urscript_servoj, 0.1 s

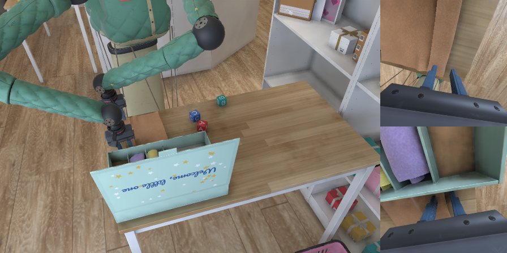R joints 72 58 -111 119 -117 59 78, 567 -259 16, 2 11 -99, -15 -98 -11, 32. L joints 83 -9 -122 109 75 -70 115, 380 -237 39, 1 13 -99, -15 -98 -13, 32. Torso joints 836. Base. Camera 1492 -335 962, -67 28 -68, 42 91 -4
servoj([1.2651, 1.0079, -1.9354, 2.0803, -2.0399, 1.0252, 1.3621]) # right
rq_move(181) # right
servoj([1.4466, -0.1593, -2.1304, 1.9096, 1.3011, -1.2274, 2.0079]) # left
rq_move(181) # left
set_torso([0.836])
set_base([0.000, 0.000, 0.0000])

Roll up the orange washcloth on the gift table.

servoj([1.2641, 1.0060, -1.9371, 2.0789, -2.0410, 1.0279, 1.3629]) # right
rq_move(182) # right
servoj([1.4324, -0.1537, -2.1434, 1.9053, 1.2721, -1.2119, 2.0115]) # left
set_base([0.000, 0.000, 0.0002])
